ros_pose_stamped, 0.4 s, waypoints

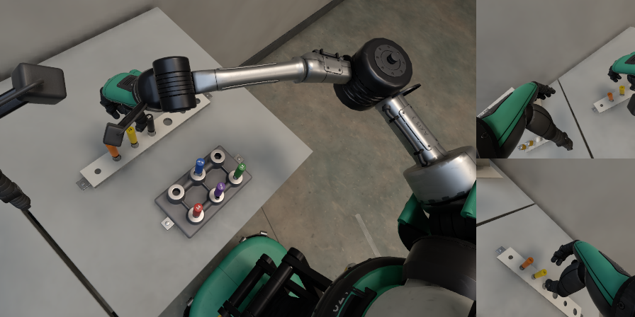R 624 3 152, 1 0 -100, 99 13 1, 37, tips 15 20 125, 23 73 125, 7 73 126, -10 40 66, -21 39 59. L 586 201 316, 0 0 -100, -100 0 0, 96, tips 15 12 123, 21 -106 124, 4 -106 125, -13 -107 122, -28 -104 102. Camera 344 137 664, 12 -41 -90, -73 -65 20
right_pose: {position: {x: 0.6239, y: 0.0031, z: 0.1518}, orientation: {x: 0.661, y: 0.750, z: 0.006, w: 0.003}}
right_gripper: {position: 0.0374}
right_thumb: {thumb_x: 0.0149, thumb_y: 0.0205, thumb_z: 0.1247}
right_index: {index_x: 0.0233, index_y: 0.0726, index_z: 0.1255}
right_middle: {middle_x: 0.0069, middle_y: 0.0732, middle_z: 0.1257}
right_ring: {ring_x: -0.0100, ring_y: 0.0401, ring_z: 0.0660}
right_little: {little_x: -0.0210, little_y: 0.0389, little_z: 0.0594}
left_pose: {position: {x: 0.5865, y: 0.2013, z: 0.3160}, orientation: {x: -0.707, y: 0.707, z: 0.000, w: 0.000}}
left_gripper: {position: 0.0960}
left_thumb: {thumb_x: 0.0150, thumb_y: 0.0120, thumb_z: 0.1231}
left_index: {index_x: 0.0211, index_y: -0.1057, index_z: 0.1242}
left_middle: {middle_x: 0.0040, middle_y: -0.1062, middle_z: 0.1253}
left_ring: {ring_x: -0.0126, ring_y: -0.1069, ring_z: 0.1215}
left_little: {little_x: -0.0281, little_y: -0.1044, little_z: 0.1022}

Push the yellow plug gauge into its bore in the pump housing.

right_pose: {position: {x: 0.6329, y: 0.0041, z: 0.1217}, orientation: {x: 0.676, y: 0.736, z: 0.007, w: 0.003}}
right_gripper: {position: 0.0370}
right_thumb: {thumb_x: 0.0150, thumb_y: 0.0205, thumb_z: 0.1248}
right_index: {index_x: 0.0231, index_y: 0.0729, index_z: 0.1250}
right_middle: {middle_x: 0.0068, middle_y: 0.0739, middle_z: 0.1252}
right_ring: {ring_x: -0.0100, ring_y: 0.0401, ring_z: 0.0655}
right_little: {little_x: -0.0207, little_y: 0.0390, little_z: 0.0594}
left_pose: {position: {x: 0.5866, y: 0.2010, z: 0.3159}, orientation: {x: -0.707, y: 0.707, z: 0.000, w: 0.000}}
